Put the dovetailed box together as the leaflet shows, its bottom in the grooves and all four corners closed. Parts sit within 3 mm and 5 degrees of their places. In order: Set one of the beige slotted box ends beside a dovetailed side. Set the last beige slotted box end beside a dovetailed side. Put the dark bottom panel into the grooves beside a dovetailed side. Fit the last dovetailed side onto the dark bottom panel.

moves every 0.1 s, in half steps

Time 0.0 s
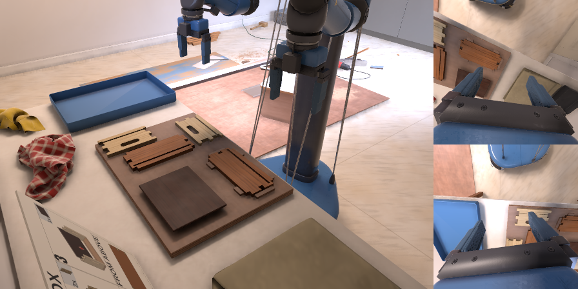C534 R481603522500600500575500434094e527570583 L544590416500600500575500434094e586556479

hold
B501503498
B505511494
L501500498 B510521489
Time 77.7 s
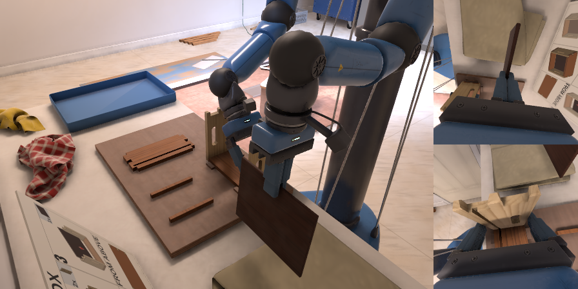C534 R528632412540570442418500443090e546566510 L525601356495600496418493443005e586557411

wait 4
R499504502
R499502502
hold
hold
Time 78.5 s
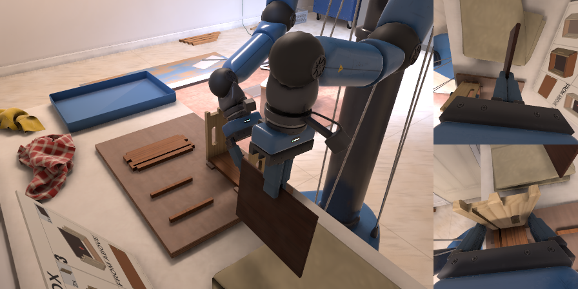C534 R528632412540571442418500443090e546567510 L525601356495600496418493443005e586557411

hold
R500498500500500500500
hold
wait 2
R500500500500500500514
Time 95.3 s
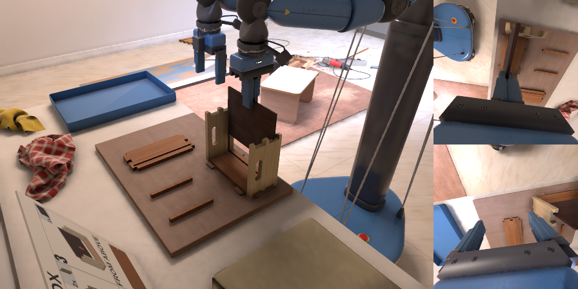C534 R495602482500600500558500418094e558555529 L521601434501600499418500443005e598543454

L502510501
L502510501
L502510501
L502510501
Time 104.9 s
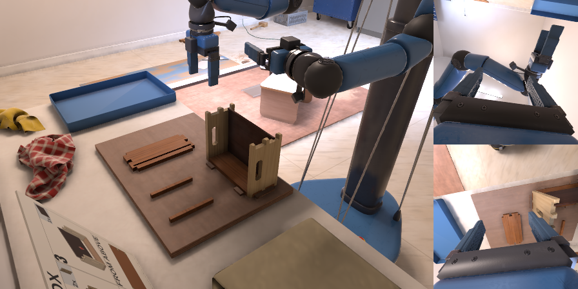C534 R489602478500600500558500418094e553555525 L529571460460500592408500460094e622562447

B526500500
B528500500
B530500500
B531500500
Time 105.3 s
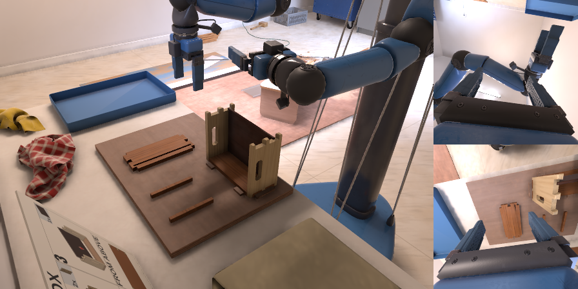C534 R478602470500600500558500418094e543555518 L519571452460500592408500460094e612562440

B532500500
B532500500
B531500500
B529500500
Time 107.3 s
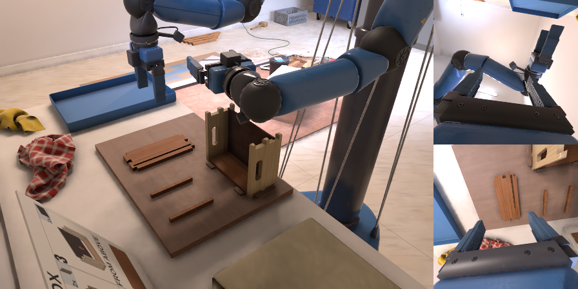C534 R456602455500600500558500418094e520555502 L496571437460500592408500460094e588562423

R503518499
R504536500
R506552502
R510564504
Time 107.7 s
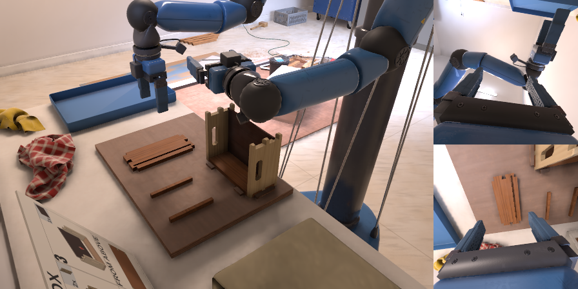C534 R457611455500600500558500418094e521556502 L496571437460500592408500460094e588562423

R512570503
R512574500500502500500
R512576500
R511576502
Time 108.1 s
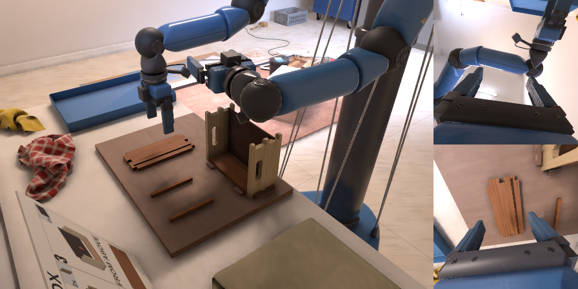C534 R460628455500600501557500418094e522557503 L497571437460500592408500460094e588562423

R508572503
R508564503
R508556503
R506538502
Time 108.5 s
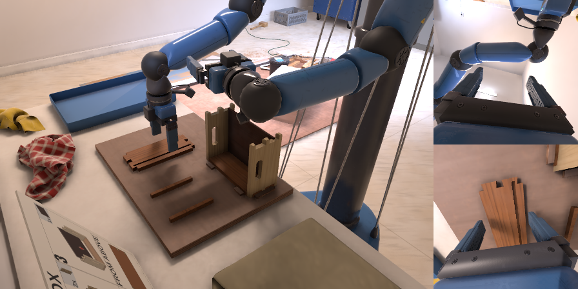C534 R461642456500600500557500418094e521556501 L496571437460500592408500460094e588562423

R504522500
hold
R500502500
hold
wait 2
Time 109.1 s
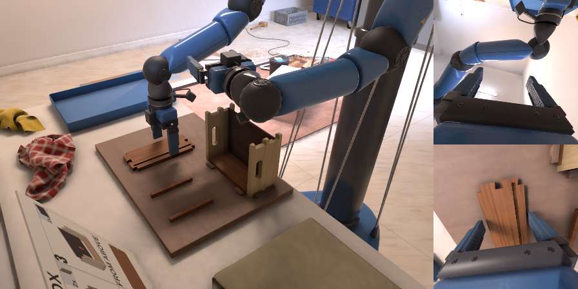C534 R462644456500600500557500418094e520555501 L496571437460500592408500460094e588562423

R500502500
R499506502
R499508502
R500510500
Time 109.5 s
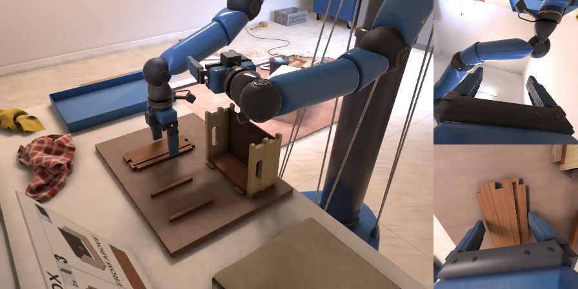C534 R461646456500600500557500418094e519555500 L496571437460500592408500460094e588562423

R500510500499502502500
R498510499
R500510500500500500500
R500510500
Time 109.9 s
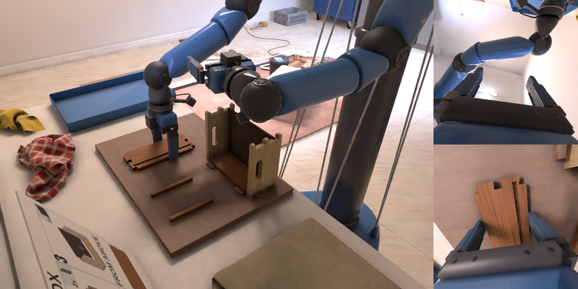C534 R461648456500600500557500417094e518554499 L496571437460500592408500460094e588562423

R500508500
R500506500
R500506500
hold
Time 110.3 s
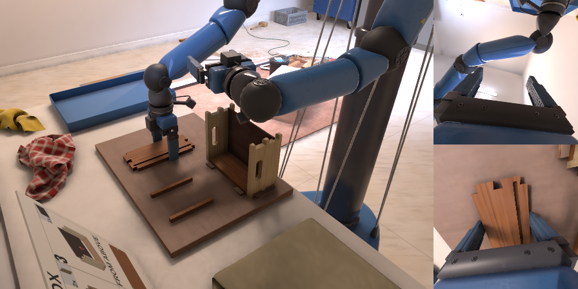C534 R461650456500600500557500418094e517552498 L497571437460500592408500460094e588562423

R500500500
hold
hold
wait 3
R502500501500500500460
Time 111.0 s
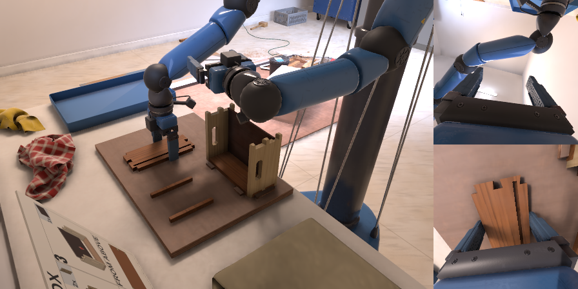C534 R461650456500600500557500418094e517552498 L497571437460500592408500460094e588562423

R502500501500500500460
R500500500500500500460
hold
R499500502500500500460
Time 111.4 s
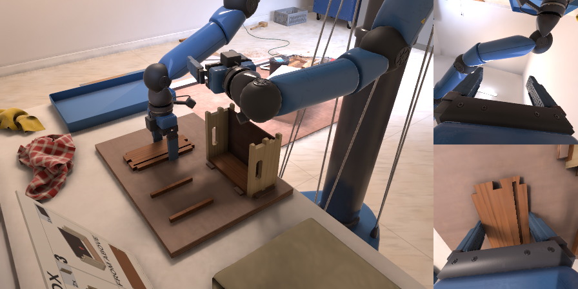C534 R461649455500600499557499418090e517552499 L497571437460500592408500460094e588562423

R499500502502500501490
R500500500500500500490
R500500500500500500490
hold
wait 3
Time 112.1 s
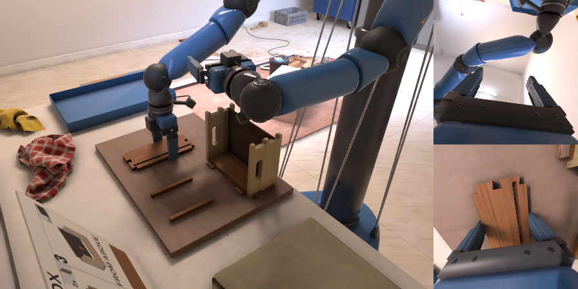C534 R461650456500600500557500418090e517552498 L496571437460500592408500460094e588562423

R502496501
R502492501
R500488500
R499482497
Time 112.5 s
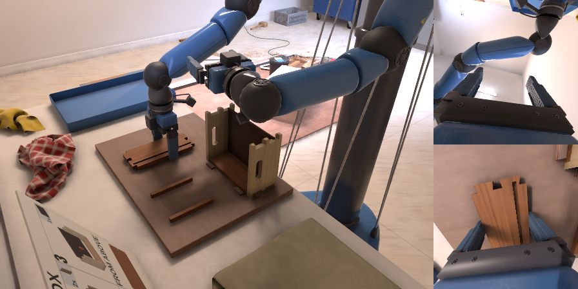C534 R461648456500600500557500418090e518553499 L496571437460500592408500460094e588562423

R501478498
R500478500
R499480502
R499482502
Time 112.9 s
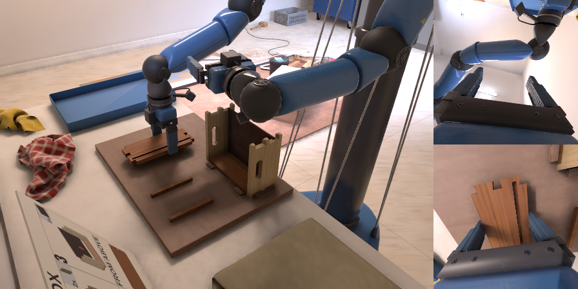C534 R461643456500600500557500418090e520555501 L496571437460500592408500460094e588562423

R500488500
R500492500
hold
R500498500
hold
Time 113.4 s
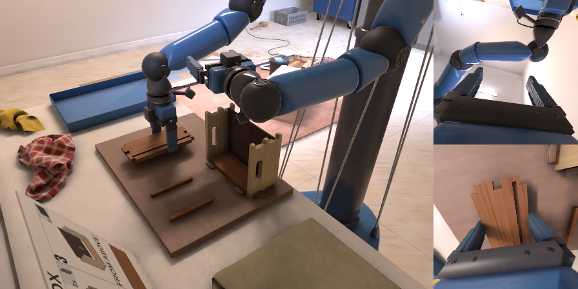C534 R461642456500600500557500418090e521556501 L496571437460500592408500460094e588562423

hold
R502490501497500501500
R502478501496498502500
R504464500493496503500
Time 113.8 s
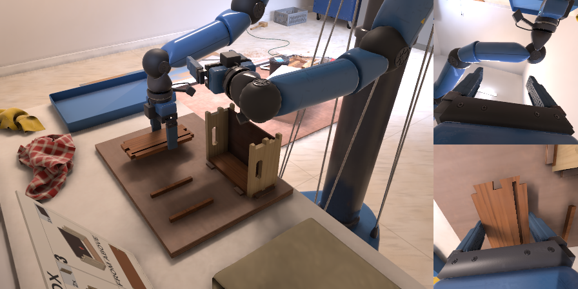C534 R461639456499600498557499418090e522557503 L496571437460500592408500460094e588562423

R506448499489494502500
R506436499486490503500
R507430497485490505500
R508434498485490505500
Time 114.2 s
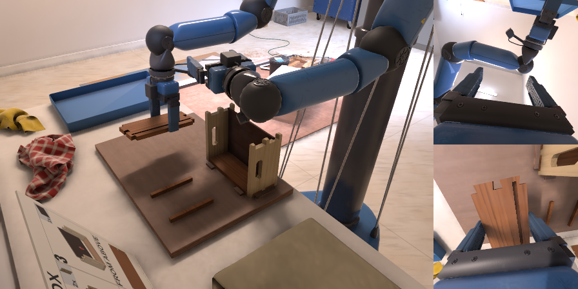C534 R463625455496599487563492423090e529562509 L496571437460500592408500460094e588562423

R507440497485488505500
R506448499483488504500
R507456500481488504500
R509466501480488506500
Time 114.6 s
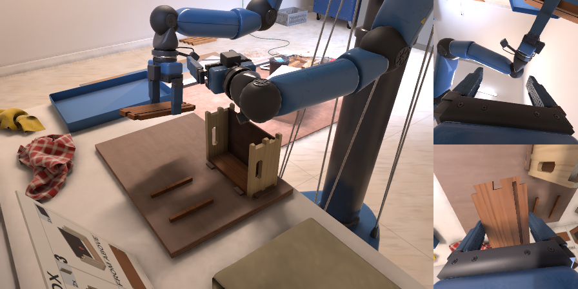C534 R464614455494596473571485431090e533565514 L496571437460500592408500460094e588562423

R509472501480488506500
R509476501480486506500
R509480501479486508500
R510482499477486507500
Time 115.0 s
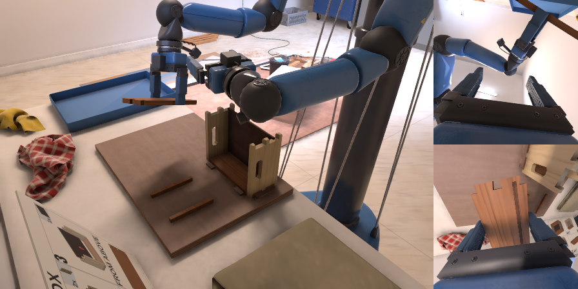C534 R466609455493590457578478442090e538567519 L496571437460500592408500460094e588562423

R511482502478486505500
R511482502478486505500
R511482502477486507500
R511482502479486508500
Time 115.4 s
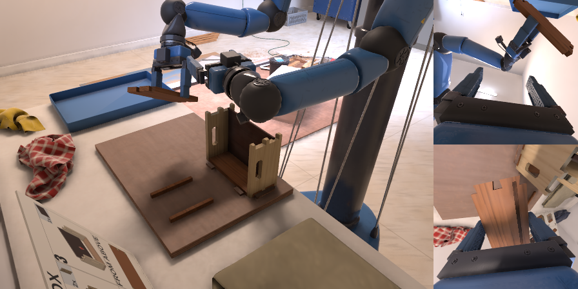C534 R468605455495581442585473455090e542568523 L496571437460500592408500460094e588562423

R513482501479486508500
R512482500477484507500
R511482502478484505500
R511480502478486505500
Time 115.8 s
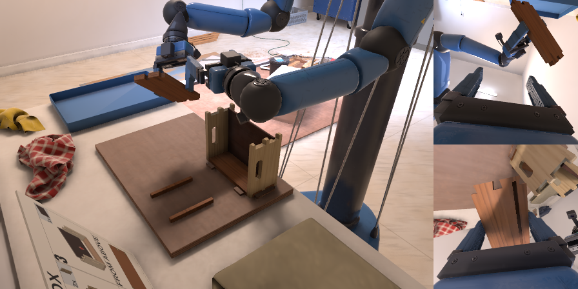C534 R471601456499570428591471470090e545569526 L496571437460500592408500460094e588562423

R513480501477486507500
R513480501479486508500
R513482501480486506500
R513482501478486505500
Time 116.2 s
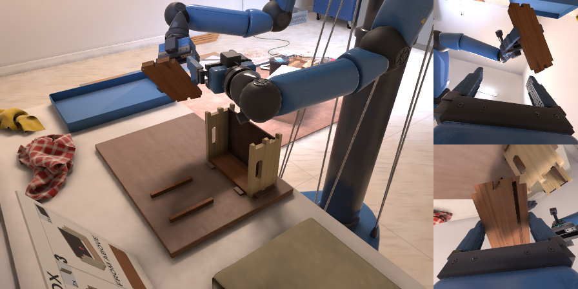C534 R474597456504557418595472486090e547569528 L496571437460500592408500460094e588562423

R513482501477486507500
R516480501477486507500
R516480501478486505500
R516482501480486506500
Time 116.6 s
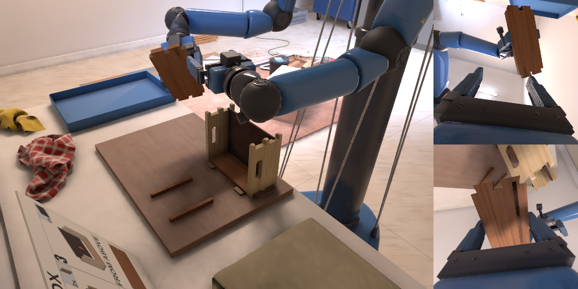C534 R477593456511542410597475501090e548570528 L496571437460500592408500460094e588562423

R517480499479486508500
R517480499477486507500 L501500503
R517480499478484505500 L498500506
R515480498478484505500 L494498513
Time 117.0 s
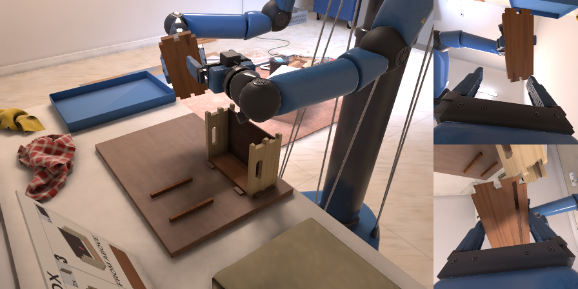C534 R481589456520527406597481516090e547569529 L496571438460500592408500460094e588562424

R514480500478486505500 L492498521
R516480501479486508500 L489500524
R516478501479486508500 L489500524
R518478502478486505500 L490498527
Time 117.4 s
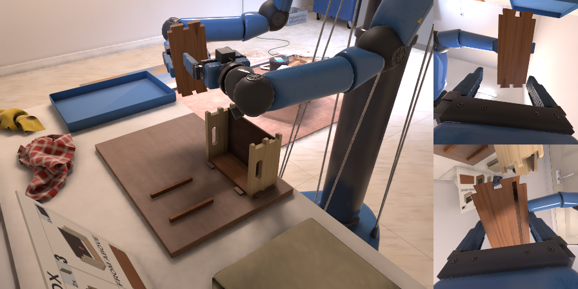C534 R484584456530512405595490529090e545569528 L494571443460500592408500460094e588562425

R516480501478486505500 L492498528
R514482500480486506500 L491500525
R513486501482488505500 L491500525
R509490501489492502500 L492500523
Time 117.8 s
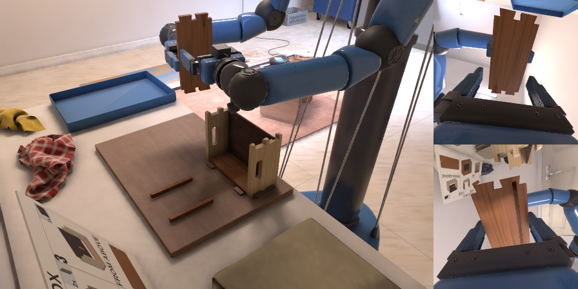C534 R487581456538500408592499538090e542569528 L491571449460500592408500460094e588562427

R506494499494496501500 L494498520
R504496500497498501500 L496498514
L497500508
L500500504
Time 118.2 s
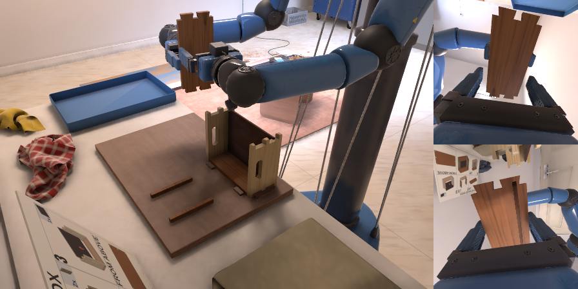C534 R488580456540499408592500540090e542568527 L490571451460500592408500460094e587562429

hold
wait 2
L499500502
L497500505
L495498508
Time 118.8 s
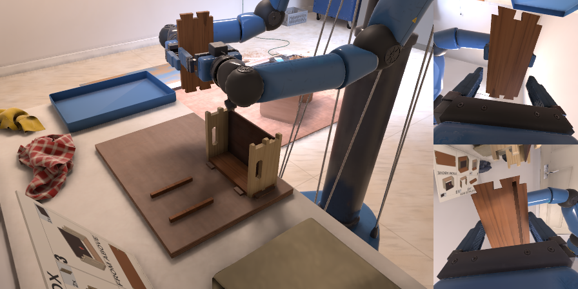C534 R488580456540499408592500540090e542568527 L490571452460500592408500460094e587562429

L495498508
L495500508
L495500508498502499500
L496500510
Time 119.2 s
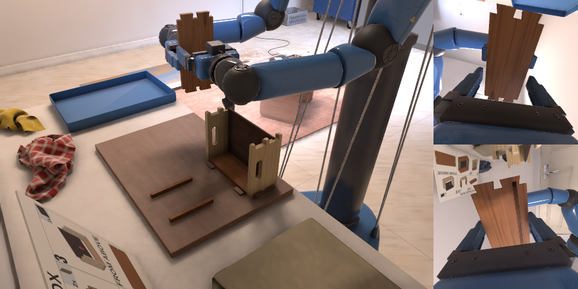C534 R488580456540499408592500540090e542568527 L489571454461501592408500461094e586562429

L496500510500500500500
L495500511
L495498511
L497498512
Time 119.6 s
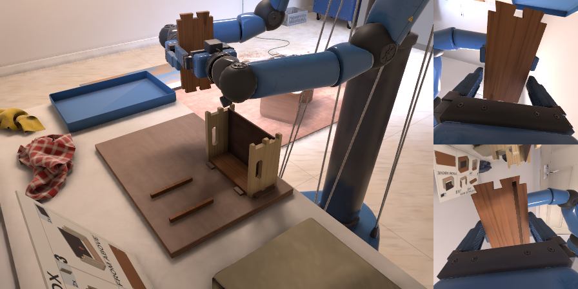C534 R488580456540499408592500540090e542568527 L488571456461501592408500461094e585562430

L498498511
L496498510
L496498510
L496500510
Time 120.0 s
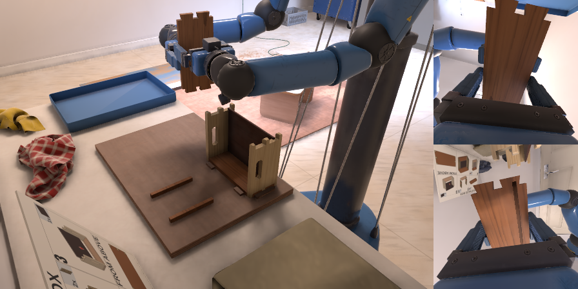C534 R488580456540499408592500540090e542568527 L487570459461501592408500461094e585562431

L496500510
L497500508
L498500506
hold
